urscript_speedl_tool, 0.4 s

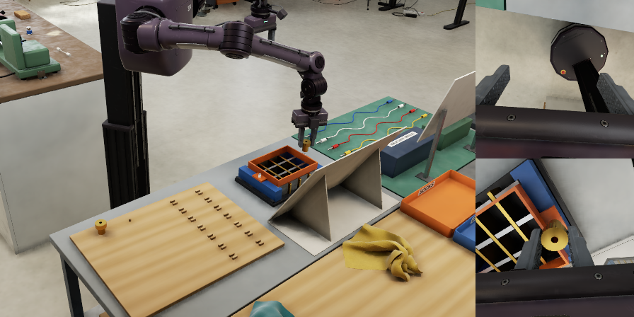R 275 846 1507, 0 100 0, 97 0 26, 31. L 98 584 1671, 0 100 0, -71 0 -70, 110. Base. Camera 962, 2 52 85, 100 -5 0

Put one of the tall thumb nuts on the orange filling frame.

speedl(in_tool([-0.004, -0.004, 0.001, 0.00, 0.00, 0.00]), a=5) # right
rq_move(254) # right
speedl(in_tool([0.000, 0.000, 0.000, 0.00, 0.00, 0.00]), a=5) # left
rq_move(0) # left
set_base([0.000, 0.000, 0.000])
